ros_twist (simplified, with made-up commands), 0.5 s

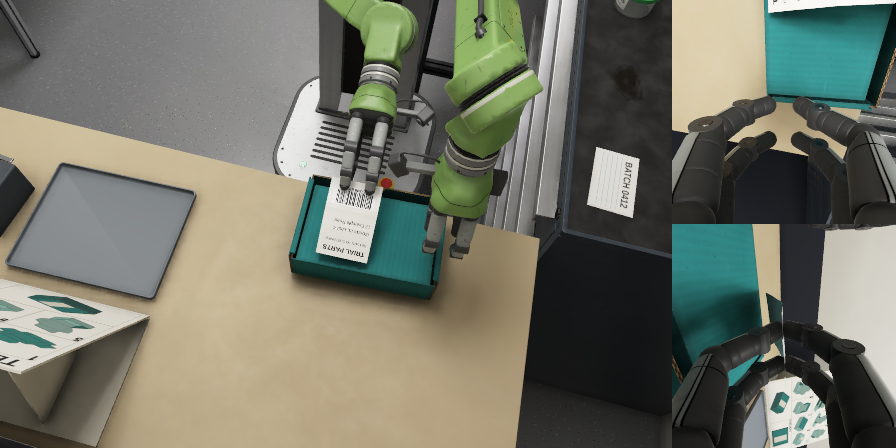R 604 119 140, 96 6 -27, 27 2 96, 0, tips 18 -6 146, 18 5 146, -18 6 146, -18 -5 146. L 661 253 156, 17 2 -99, -98 -6 -17, 14, tips 19 15 147, 18 -15 146, -18 -14 146, -18 15 147. Base. Camera 1036 190 841, -45 -11 -88, -26 96 2

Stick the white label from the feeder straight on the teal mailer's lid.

right_twist: {linear: {x: -0.004, y: 0.015, z: -0.004}, angular: {x: 0.00, y: 0.00, z: 0.00}}
right_gripper: {position: 0.000}
right_thumb: {thumb_x: 0.000, thumb_y: 0.000, thumb_z: 0.000}
right_index: {index_x: 0.000, index_y: 0.000, index_z: 0.000}
right_middle: {middle_x: 0.000, middle_y: 0.000, middle_z: 0.000}
right_ring: {ring_x: 0.000, ring_y: 0.000, ring_z: 0.000}
left_twist: {linear: {x: 0.001, y: 0.000, z: -0.001}, angular: {x: 0.00, y: 0.00, z: 0.00}}
left_gripper: {position: 0.014}
left_thumb: {thumb_x: 0.000, thumb_y: 0.000, thumb_z: 0.000}
left_index: {index_x: 0.000, index_y: 0.000, index_z: 0.000}
left_middle: {middle_x: 0.000, middle_y: 0.000, middle_z: 0.000}
left_ring: {ring_x: 0.000, ring_y: 0.000, ring_z: 0.000}
cmd_vel: {linear: {x: 0.000, y: 0.000}, angular: {z: 0.000}}
